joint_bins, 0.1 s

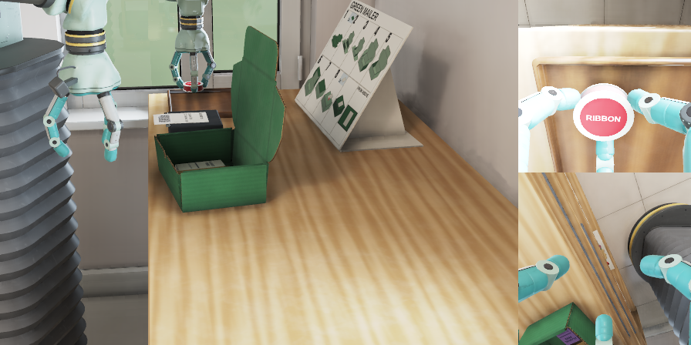R joints 111 48 -111 115 129 -95 -58, 444 -237 951, 0 0 -100, -87 50 0, 74, tips 0 -45 147, 39 23 146, -39 22 147. L joints 76 99 -97 88 -111 82 19, 265 664 820, 0 0 -100, 59 81 0, 48, tips 0 32 146, 29 -17 146, -27 -15 146. Torso joints 328. Base. Camera 1042 -1345 1355, -27 90 -34, 96 28 0

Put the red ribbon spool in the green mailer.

128 128 128 128 128 128 128 133 128 128 128 128 128 128 128 128 128 128 130 132 134 125 133 130 60 128 128 128 128 128 128 128 128 128 128 128 128 128
